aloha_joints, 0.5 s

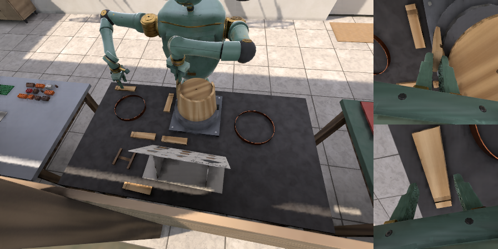R joints 96 108 -109 130 100 -85 -44, 274 -465 54, 0 0 -100, 100 4 0, 56. L joints 115 12 -88 106 -105 103 -140, 383 -29 250, -4 -9 -99, 38 92 -10, 11. Torso joints 267. Base. Camera 1078 182 943, -51 -14 -85, -17 98 -6
[2.010, 0.212, -1.531, 1.857, -1.835, 1.806, -2.448, 0.10, 1.671, 1.887, -1.897, 2.261, 1.750, -1.477, -0.774, 0.51, 0.267, 0.000, 0.000, 0.000]

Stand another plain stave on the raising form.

[2.011, 0.231, -1.542, 1.875, -1.844, 1.804, -2.448, 0.00, 1.662, 1.874, -1.920, 2.250, 1.717, -1.441, -0.777, 0.51, 0.267, 0.000, 0.000, 0.000]
